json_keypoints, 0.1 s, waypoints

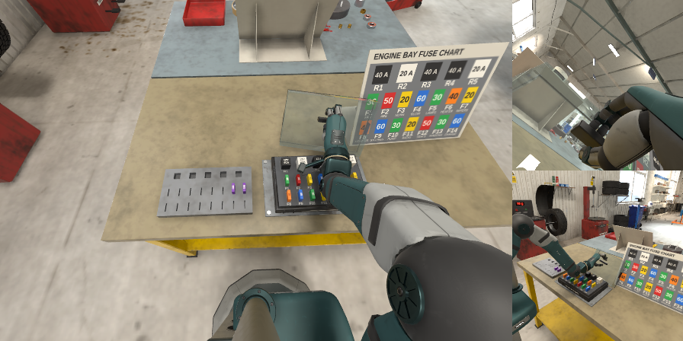R 181 664 127, 17 82 -55, 11 54 84, 26, tips 15 27 124, 21 68 125, 4 69 125. Base. Head 88 62. Camera -58 237 613, 2 47 -88, 100 -4 0
{"arm": {"points": [161.2, 565.8, 192.4, 178.6, 651.8, 107.4, 183.9, 676.6, 146.1], "thumb": [15.3, 27.2, 124.1], "index": [21.2, 67.8, 125.1], "middle": [4.4, 69.1, 125.3]}, "base": [0.0, 0.0, 0.000], "head": [1.536, 1.082]}

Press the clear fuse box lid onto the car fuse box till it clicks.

{"arm": {"points": [161.3, 566.2, 192.9, 178.7, 652.4, 108.4, 183.8, 676.1, 144.9], "thumb": [15.4, 30.5, 124.2], "index": [21.2, 64.7, 125.3], "middle": [4.4, 65.4, 124.9]}, "base": [-0.4, 0.0, -0.001], "head": [1.530, 1.081]}
